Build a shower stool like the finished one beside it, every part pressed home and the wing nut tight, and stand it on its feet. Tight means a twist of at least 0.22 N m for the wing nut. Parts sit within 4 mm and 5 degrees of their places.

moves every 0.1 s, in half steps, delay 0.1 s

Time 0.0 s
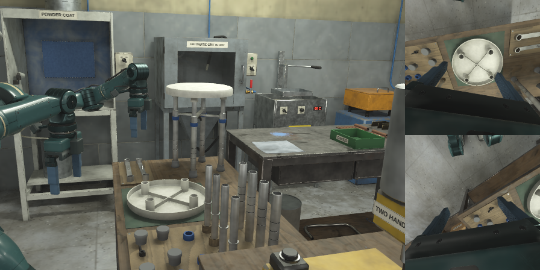C515 R413594471500600500512500599110e383548402 L444584569500600500512500599110e389560610

hold
B501500503
B502501512
B504502524
B507504536
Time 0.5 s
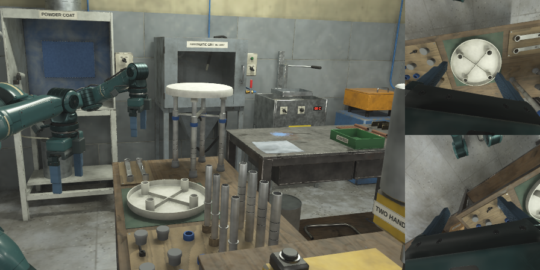C515 R414594473500600500510500600110e385548403 L443584572500600500510500599110e388560611

B509505546
B510506556
B511507564
B513507570
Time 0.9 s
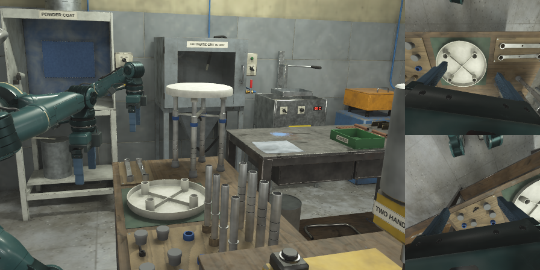C515 R421594490500600500495500600110e401548415 L435584592500600500495500600110e376560621

B514508575
B514508577
B514509578
B513508577
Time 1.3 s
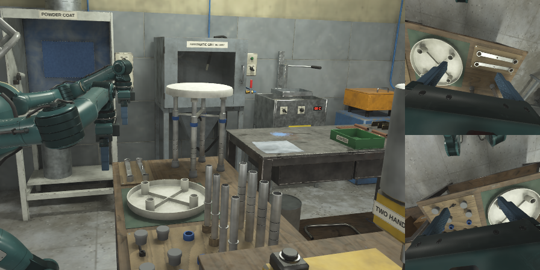C515 R427594518500600500473500596110e424548440 L417584620500600500473500596110e354560635

B513508575
B512507570
B511507563
B510506553
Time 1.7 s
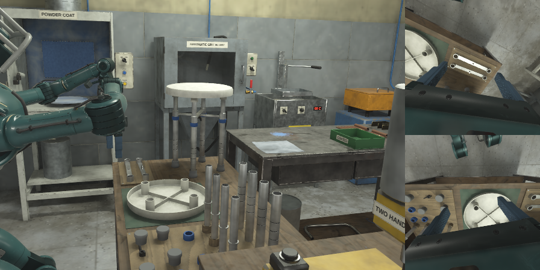C515 R426594545500600500452500588110e441548469 L395584643500600500453500588110e329560644

B508505544
B506503534
B504502523
B502501510
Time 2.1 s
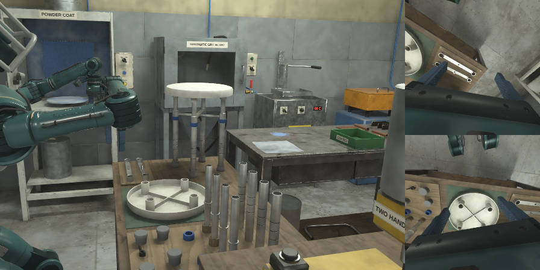C515 R423594561500600500442500581110e448548489 L380584654500600500442500582110e313560647

hold
hold
B503500500
B514502501
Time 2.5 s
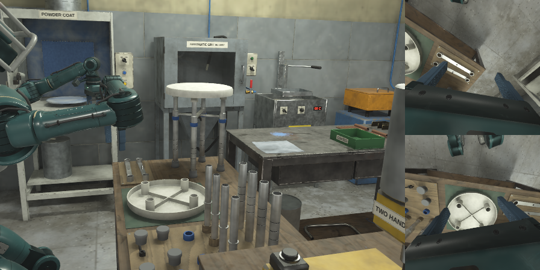C515 R423594561500600500441500581110e448548491 L379584654500600500441500581110e311560647

B529504501
B543506501
B548506500
B543505500
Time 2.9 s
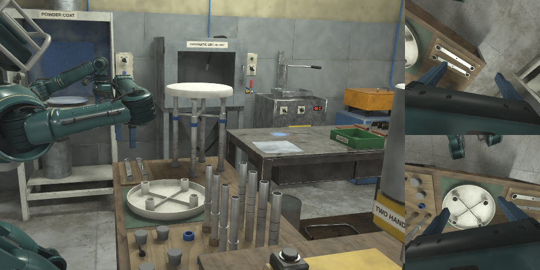C515 R433594571500600500441500581110e456548499 L388584664500600500441500581110e319560654

B530504500
B513502500
hold
hold
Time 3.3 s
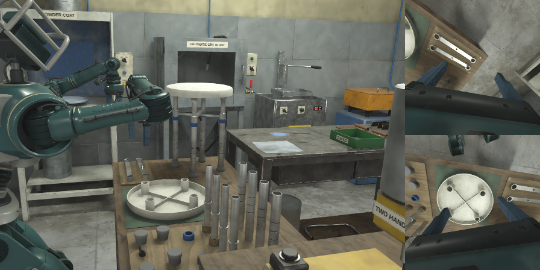C515 R441594579500600500441500581110e466548508 L397584672500600499441500581110e329560664

hold
hold
hold
hold
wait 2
